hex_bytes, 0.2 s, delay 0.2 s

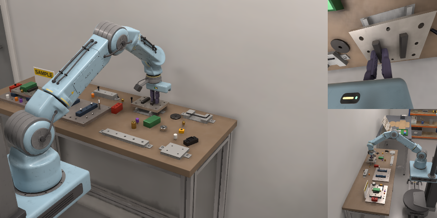R -46 693 1529, 0 100 0, -86 0 52, 11. Base. Camera 743, 0 43 90, 100 0 0

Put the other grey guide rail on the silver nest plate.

8067FF808800800800FF4800800800
